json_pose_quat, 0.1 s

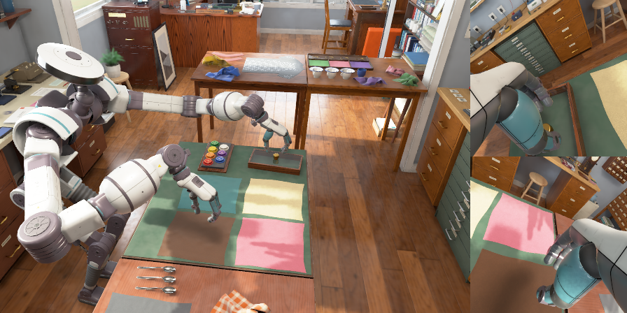R 723 -294 935, 0 0 -100, 95 -33 0, 43, tips 21 26 154, 30 90 154, 6 90 154. L 950 223 909, 0 0 -100, -98 -17 0, 50, tips 21 -23 153, 30 -93 154, 6 -93 154. Base. Camera 994 -1281 1849, -13 83 -55, 99 16 0
{"right": {"position": [0.723, -0.294, 0.935], "rotation": [0.000, -0.815, -0.580, -0.001], "gripper": 0.043, "thumb": [0.021, 0.026, 0.154], "index": [0.030, 0.090, 0.154], "middle": [0.006, 0.090, 0.154]}, "left": {"position": [0.950, 0.223, 0.909], "rotation": [0.001, 0.766, -0.643, 0.002], "gripper": 0.050, "thumb": [0.021, -0.023, 0.153], "index": [0.030, -0.093, 0.154], "middle": [0.006, -0.093, 0.154]}, "base": [0.000, 0.000, 0.000]}

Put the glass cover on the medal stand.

{"right": {"position": [0.724, -0.294, 0.935], "gripper": 0.044}, "left": {"position": [0.954, 0.240, 0.905], "rotation": [-0.001, 0.792, -0.611, 0.000], "gripper": 0.051, "index": [0.030, -0.094, 0.154], "middle": [0.006, -0.094, 0.154]}}
